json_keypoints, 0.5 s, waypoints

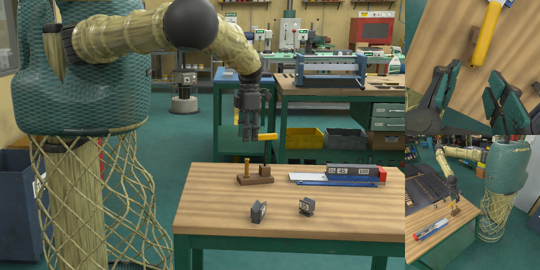R 571 -103 179, 0 0 -100, 33 -94 0, 46. Base. Camera 632 -1389 563, -16 94 -29, 99 17 -1
{"arm": {"points": [571.6, -103.2, 298.6, 560.4, -71.8, 178.7, 582.4, -134.4, 178.6]}, "base": [0.0, 0.0, 0.000]}

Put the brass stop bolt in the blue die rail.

{"arm": {"points": [571.2, -100.4, 280.7, 559.8, -69.0, 160.7, 582.1, -131.6, 160.6]}}
